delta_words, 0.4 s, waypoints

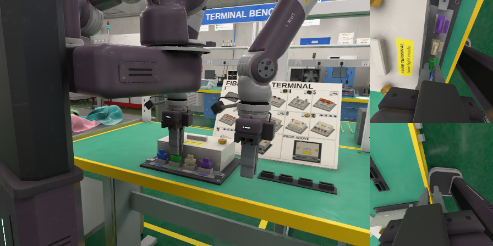R 146 220 540, -1 100 1, -47 0 -88, 14. L -22 242 748, -1 100 0, -47 0 -88, 14. Base. Camera 308, 0 21 98, 100 -2 0

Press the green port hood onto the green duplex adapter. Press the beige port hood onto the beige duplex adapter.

R right 0 L left 19 up 84 away 19 tipaway 0 B500500500
